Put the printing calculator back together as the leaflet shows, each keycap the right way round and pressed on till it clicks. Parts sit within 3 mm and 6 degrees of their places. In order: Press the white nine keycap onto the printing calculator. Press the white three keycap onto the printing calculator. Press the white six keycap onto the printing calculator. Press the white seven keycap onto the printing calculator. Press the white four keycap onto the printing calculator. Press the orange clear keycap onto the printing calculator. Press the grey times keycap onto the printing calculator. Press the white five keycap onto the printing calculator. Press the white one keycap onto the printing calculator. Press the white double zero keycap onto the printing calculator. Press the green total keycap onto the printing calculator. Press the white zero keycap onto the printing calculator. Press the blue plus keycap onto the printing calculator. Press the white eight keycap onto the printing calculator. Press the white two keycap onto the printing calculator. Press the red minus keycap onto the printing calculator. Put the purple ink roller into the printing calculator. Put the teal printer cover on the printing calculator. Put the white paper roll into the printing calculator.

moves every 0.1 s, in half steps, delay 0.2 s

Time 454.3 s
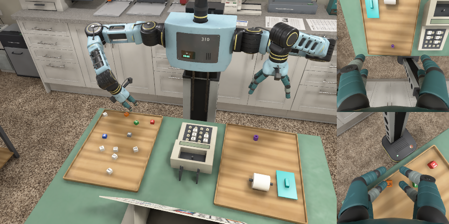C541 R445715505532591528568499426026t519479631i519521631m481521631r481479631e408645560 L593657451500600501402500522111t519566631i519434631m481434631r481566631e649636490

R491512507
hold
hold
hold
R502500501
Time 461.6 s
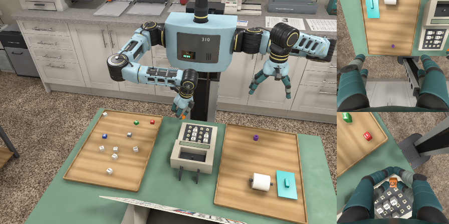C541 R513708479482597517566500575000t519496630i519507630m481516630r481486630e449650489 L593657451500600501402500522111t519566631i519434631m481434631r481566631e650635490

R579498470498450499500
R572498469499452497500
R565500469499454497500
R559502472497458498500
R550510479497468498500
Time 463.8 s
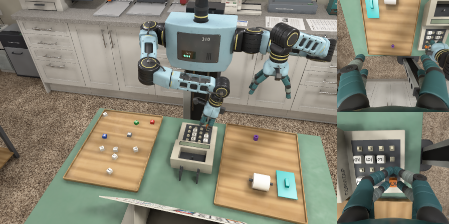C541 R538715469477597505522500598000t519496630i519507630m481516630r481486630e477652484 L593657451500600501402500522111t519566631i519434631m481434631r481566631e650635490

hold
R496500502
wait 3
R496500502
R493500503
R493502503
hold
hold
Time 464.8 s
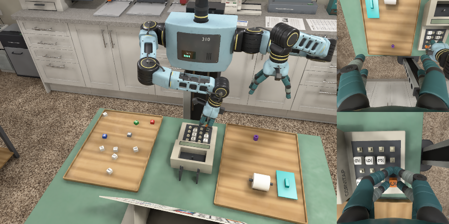C541 R537715469477597505522500598000t519496630i519507630m481516630r481486630e476652484 L593657451500600501402500522111t519566631i519434631m481434631r481566631e650635490

R499502502
hold
hold
hold
hold
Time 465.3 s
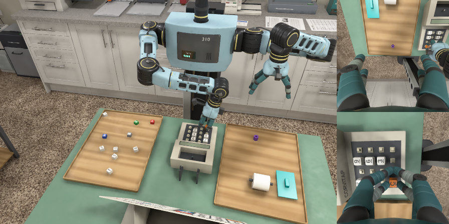C541 R537716468477597505522500598000t519496630i519507630m481516630r481486630e477652484 L593657451500600501402500522111t519566631i519434631m481434631r481566631e650635490

hold
R501498503
hold
R501498503
hold
hold
R499498502
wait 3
R499500502
hold
hold
R499502502
R499504502
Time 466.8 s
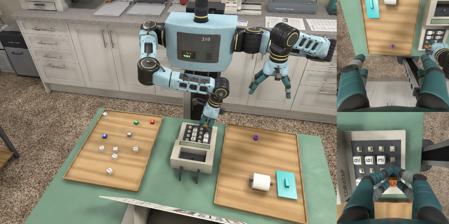C541 R538716468477597505522500598000t519496630i519507630m481516630r481486630e477652484 L593657451500600501402500522111t519566631i519434631m481434631r481566631e650635490

R499504502
R499504502
R499504502
hold
hold
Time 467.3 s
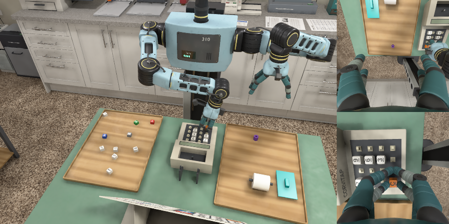C541 R538717468477597505522500598000t519496630i519507630m481516630r481486630e477653484 L593657451500600501402500522111t519566631i519434631m481434631r481566631e650635490

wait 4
R498498503
R497500505
hold
R498502503
hold
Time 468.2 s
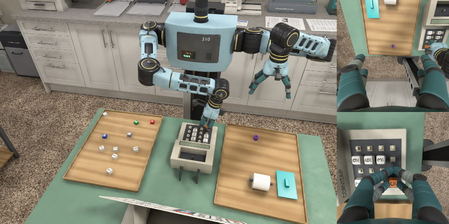C541 R538717468477597505522500598000t519496630i519507630m481516630r481486630e477653484 L593657451500600501402500522111t519566631i519434631m481434631r481566631e650635490

hold
R499500502
hold
hold
hold
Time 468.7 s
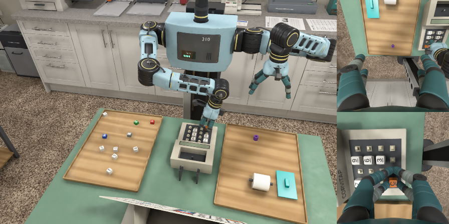C541 R538717468477597505522500598000t519496630i519507630m481516630r481486630e477653484 L593657451500600501402500522111t519566631i519434631m481434631r481566631e650635490

R498502503
R496504502
R498506503
R499506502
R499506502
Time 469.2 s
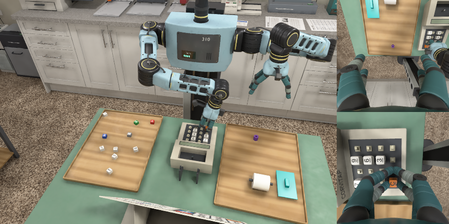C541 R538718468477597505522500598000t519496630i519507630m481516630r481486630e477653485 L593657451500600501402500522111t519566631i519434631m481434631r481566631e650635490

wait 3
R498502503
hold
hold
R498500503t500506498i500489495m500489496r500511496
R498498503t500505498i500492496m500491497r500509497
R498494503t500504499i500494497m500493498r500507498
R498490503t500503499i500495498m500495498r500506498
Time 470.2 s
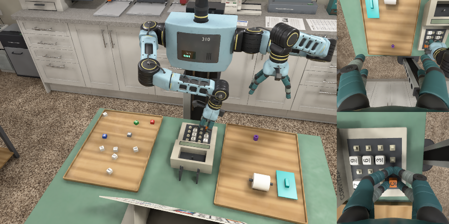C541 R538719468477597505522500598000t519495630i519507630m481516630r481485631e477654485 L593657451500600501402500522111t519566631i519434631m481434631r481566631e650635490

R499488502t500502499i500496498m500496499r500505498
R499486502i500496499r500504499
R499488502t500502499i500497499m500497499
R500490504r500503499
R500494504t500501499
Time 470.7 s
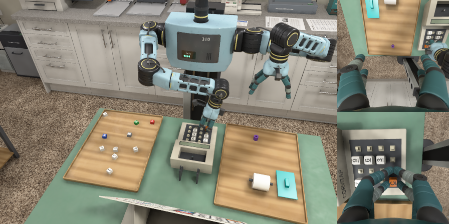C541 R538717468477597505522500598000t519495630i519508631m481516631r481485631e477653484 L593657451500600501402500522111t519566631i519434631m481434631r481566631e650635490

Rt500502500
Rm500499500
Ri500497499
Rt500502499
Ri500496499
Rt500502499
hold
R499496502t500501499i500497499
R498492503t500496500i500502499m500501500r500500501
R496484502500502500500t500487500i500511500m500506501r500494501
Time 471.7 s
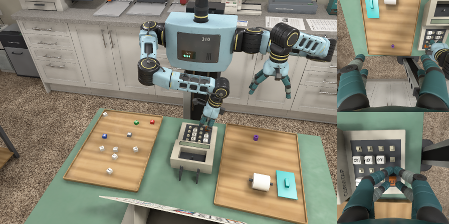C541 R538716468477597505522500598000t519495631i519508631m481514630r481486630e477652484 L593657451500600501402500522111t519566631i519434631m481434631r481566631e650635490

R493472503500504500500t500484500i500514500m500508501r500491501
R486462503500514500500t500488500m500507501
R474456505501524503500e480478498
R454460507502536504500e463480499
R430472507501542505500
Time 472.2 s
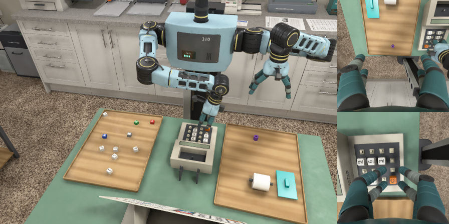C541 R536710469477597507528500596026t519478631i519521631m481521631r481479631e475650484 L594657451500600501402500522111t519566631i519434631m481434631r481566631e650635490

R413484506503546507500e426486507
R400494503503546507500e417476511
R396500503504548505500e414478516
R393502503504548505500e409486523
R393502503504548505500
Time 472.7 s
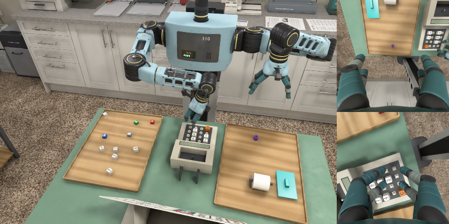C541 R520707469477596515556500583028t519478631i519522631m481522631r481478631e460646486 L593657451500600501402500522111t519566631i519434631m481434631r481566631e650635490

R390500504506548506500
R390498504507548504500
R391500502507548504500
R394500502505548503500
R394502502505548503500e428496550
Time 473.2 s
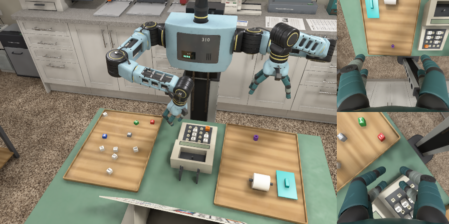C541 R498707470482595526581499559028t519478631i519522631m481522631r481478631e441646493 L593657451500600501402500522111t519566631i519434631m481434631r481566631e650636490

R396502503505546503500
R396504503505546503500
R396504503505546503500
R397502501505548503500
R397504501505548503500
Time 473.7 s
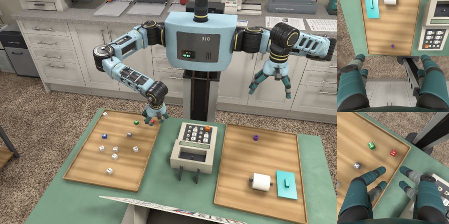C541 R477708470491594534596499529028t519478631i519522631m481522631r481478631e427645504 L593657451500600501402500522111t519566631i519434631m481434631r481566631e650635491

R398508499506548501500
R408514498506546501500
R420520497506546501500
R438526498506544501500e485504521
R454530498504542500500
